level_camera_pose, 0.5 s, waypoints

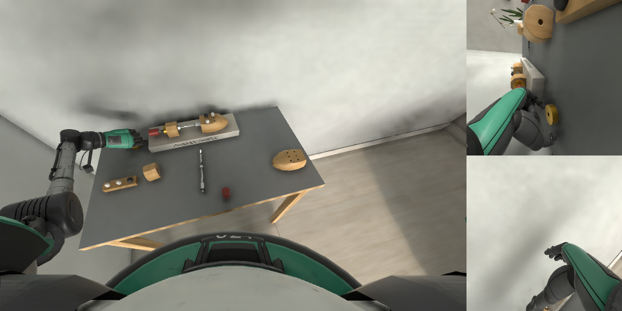R 167 10 385, -90 26 36, 42 26 87, 96, tips 15 -12 123, 21 106 124, 4 106 125, -13 107 122, -28 104 102. L -435 578 459, 0 73 68, -100 -1 0, 33, tips 15 -14 124, 15 -79 126, 6 -44 74, -10 -40 66, -21 -39 60. Base. Head 0 54. Camera 1392, 0 83 55, 100 0 0
R542502346410526536542526587096t500500500i500500500m500500500r500500500l500500500 L391644365500573568400499500033t500500500i500500500m500500500r500500500l500500500 B500500500 E500500

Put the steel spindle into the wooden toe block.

L390644359500573568400499500032i500500499
